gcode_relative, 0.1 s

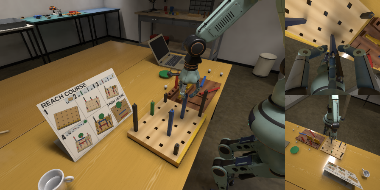R 366 205 920, 0 -3 -100, -4 -100 3, 32, tips 0 -24 146, 21 12 146, -21 12 146. Base. Camera 182 848 1373, 47 -67 -58, -82 -57 -1

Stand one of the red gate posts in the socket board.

G91 G1 X6.4 Y-11.6 Z10.2 A0.0 B0.0 C0.0 S32.6
